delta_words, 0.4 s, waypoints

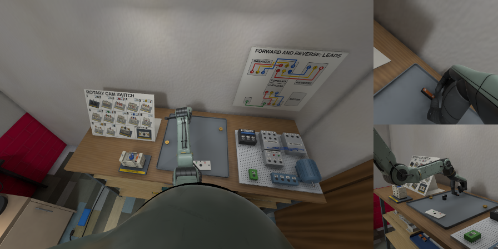R -16 827 666, 5 100 4, 10 -4 99, 9, tips 22 36 128, 24 75 131, 8 52 90, -13 48 80. Base. Camera 833, 0 79 61, 100 0 0

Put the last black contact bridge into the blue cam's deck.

R right 2 down 1 near 1 tipnear 2 cw 8 tipleft 3 close 5t500503499i500498499m500500498r500501498
